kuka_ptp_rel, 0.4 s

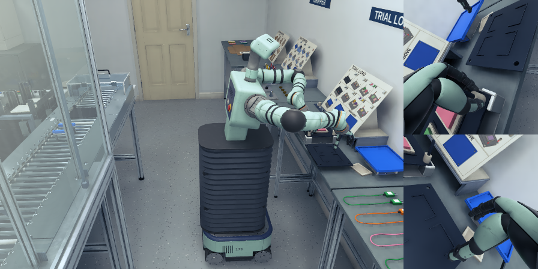R joints 61 105 -57 124 101 -45 35, 457 -322 112, -2 8 -100, 93 36 1, 69, tips 13 0 105, 18 81 106, 4 83 105. L joints 97 27 -81 120 76 -97 118, 382 -92 70, 2 -1 -100, -87 50 -2, 14, tips 13 -26 105, 18 -52 106, 3 -52 106. Torso joints 210. Base. Camera -231 -1599 877, 1 88 -47, 100 -3 -3

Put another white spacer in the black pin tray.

R: PTP_REL {A1 -10.41, A2 7.53, A3 -6.55, A4 1.42, A5 -17.81, A6 17.57, A7 19.27}
R: GRIP(66.0)
R: SET_thumb({thumb_x 0.0, thumb_y 7.7, thumb_z 0.7})
R: SET_index({index_x 0.0, index_y -3.5, index_z 0.6})
R: SET_middle({middle_x 0.0, middle_y -4.6, middle_z 0.0})
L: PTP_REL {A1 6.75, A2 -3.39, A3 1.50, A4 -2.19, A5 8.49, A6 -5.98, A7 12.59}
L: GRIP(31.0)
L: SET_thumb({thumb_x -0.2, thumb_y 11.6, thumb_z 0.2})
L: SET_index({index_x 0.3, index_y -11.5, index_z 0.0})
L: SET_middle({middle_x -0.2, middle_y -11.7, middle_z 0.2})
